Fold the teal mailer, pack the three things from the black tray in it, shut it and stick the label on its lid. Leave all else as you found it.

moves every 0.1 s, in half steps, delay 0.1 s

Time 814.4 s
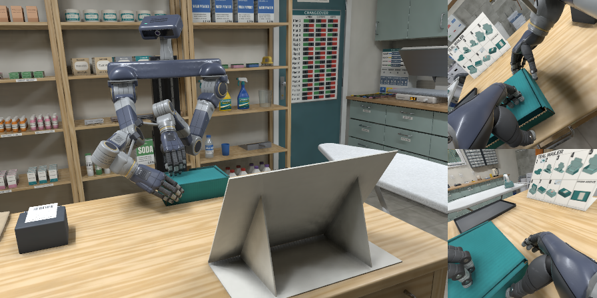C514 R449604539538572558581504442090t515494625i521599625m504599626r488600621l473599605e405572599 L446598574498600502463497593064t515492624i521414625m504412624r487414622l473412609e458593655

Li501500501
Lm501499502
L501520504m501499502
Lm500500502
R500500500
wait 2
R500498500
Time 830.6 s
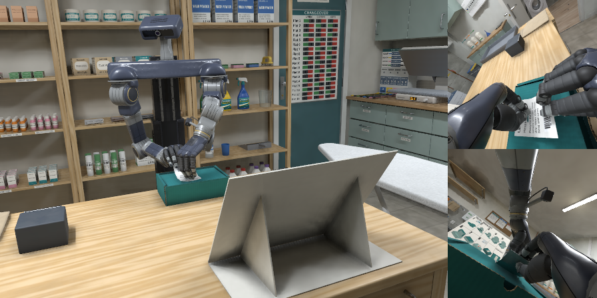C514 R459593569532539414514408463000t515541623i521552625m504554624r488549621l473550609e397604687 L465597555500600499569501572000t514453622i523451625m505451624r487449622l472447609e474584636

R502490493502500499500t500499500i500501500m500501500r500501500l500501500
R502490493t500498500i500502500m500503500r500503500l500503500 L502520506504502499500
R501494496502500501500t500497500i500504500m500504500r500505500l500504500e498502492
Rt500495500i500504500m500505500r500505500l500505500e484506488 L500520506
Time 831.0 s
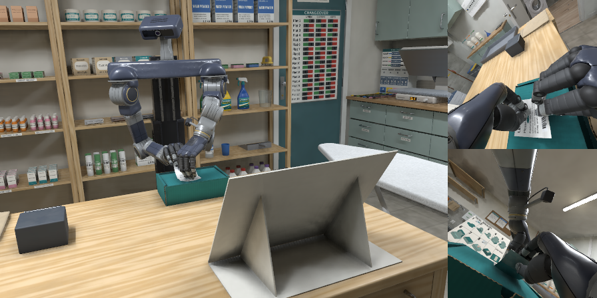C514 R460591568532540414514408462000t515540623i521554626m504555625r488550621l473551609e399604687 L465597554499600499570501572000t514453622i523451625m505451624r487449622l472447609e475584636

Rt499488501i500511499m500508500r500508500l498514500
Rt499487501i500510500m500507500r500508500l500513500e479508485
Rt499488501i500507500r500509500l500510500e471510479
Rt499491501r500507501l501505500e474508480
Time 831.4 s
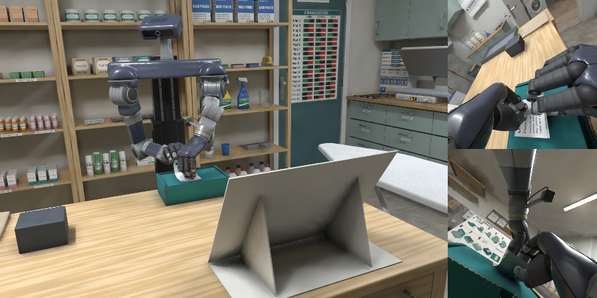C514 R460591568532541415514409462018t515530624i521563625m504563625r488559621l472563609e395605684 L465597554499600499570502572000t514453622i523451625m505451624r487449622l472447609e475584636

Rm500501500l500502500e476508482
Re476508480
Rt500500499e476506480
Re478504479
